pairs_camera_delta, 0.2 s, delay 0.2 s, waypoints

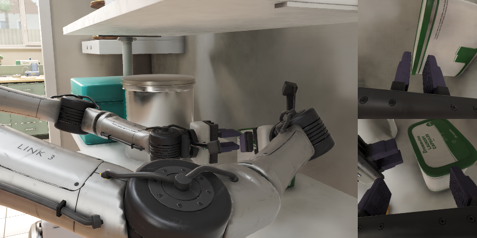R 193 51 733, -10 14 98, 99 -3 11, 94. L 132 51 833, 95 -7 32, 0 98 21, 22. Base. Camera 340, 0 -98 -21

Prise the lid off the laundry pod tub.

R: position x=+0 y=+0 z=+0 rotation rx=+0.1 ry=-0.1 rz=+0.2 | L: position x=+18 y=+3 z=+6 rotation rx=+0.0 ry=+0.6 rz=+0.2 | base forward=+0 left=+0 turn_left=+0.0
